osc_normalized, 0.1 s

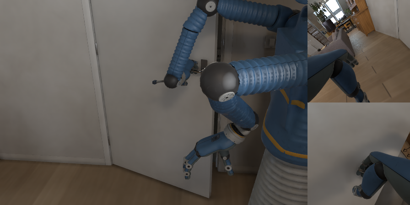R 588 -459 973, -20 -67 -71, -19 -68 70, 54, tips 27 36 198, 37 112 200, 7 118 201, -22 115 194. L 449 203 798, 0 0 -100, -100 0 0, 154, tips 26 17 196, 37 -167 198, 7 -168 200, -22 -169 194. Camera 478 1333 1701, 16 -88 -45, -99 -15 -5

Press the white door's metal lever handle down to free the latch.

[-0.037, 0.057, 0.103, -0.002, -0.001, 0.015, 0.30, 0.000, 0.000, 0.000, 0.000, 0.000, 0.000, 0.000, 0.000, 0.000, 0.000, 0.000, 0.000, 0.000, 0.000, 0.000, 0.000, 0.000, 0.000, -1.00, 0.000, 0.000, 0.000, 0.000, 0.000, 0.000, 0.000, 0.000, 0.000, 0.000, 0.000, 0.000]
